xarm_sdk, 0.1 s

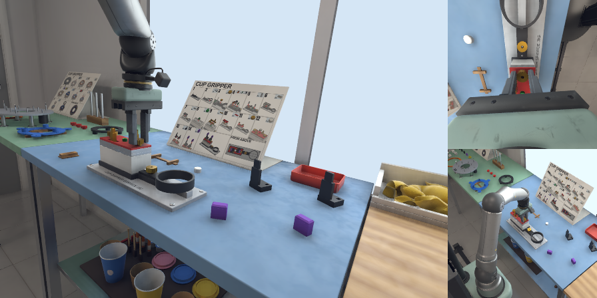R 463 219 107, 0 0 -100, -100 -9 0, 25. Base. Camera 114 -286 246, 79 56 -25, 59 -80 8
arm.set_servo_cartesian([463.4, 219.5, 107.0, -179.9, -0.2, -84.9])
arm.set_gripper_position(191)
base.move(0.0, 0.0, 0.0)

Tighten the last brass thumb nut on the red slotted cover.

arm.set_servo_cartesian([461.8, 222.1, 107.0, -180.0, -0.2, -101.1])
arm.set_gripper_position(0)
base.move(0.0, 0.3, 0.0)
